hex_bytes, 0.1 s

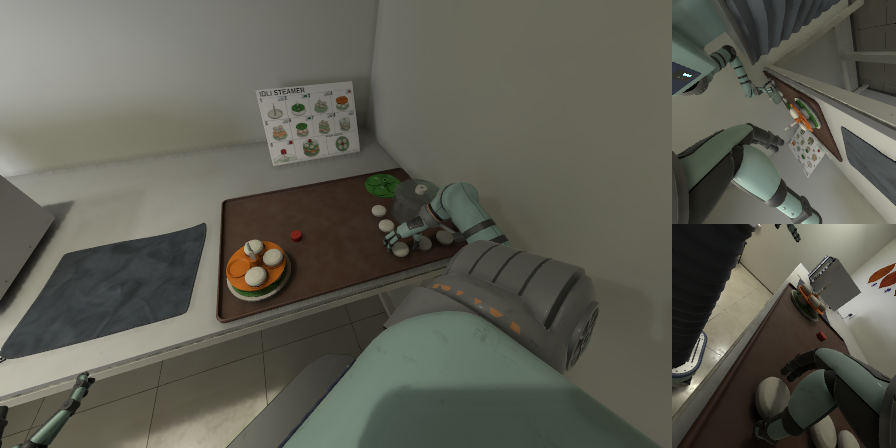R 196 531 402, 0 100 1, -100 0 -4, 64, tips 13 1 104, 18 77 105, 3 77 105. L -421 409 37, -34 21 91, -94 0 -35, 81, tips 13 10 103, 18 -89 104, 3 -90 105. Base. Head -44 47. Camera 1550, 0 73 68, 100 0 0

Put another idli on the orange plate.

7FE8098138008008004618018248007FF7E58008007E9800800800800800800800000800800800800800800800800800800800800800800
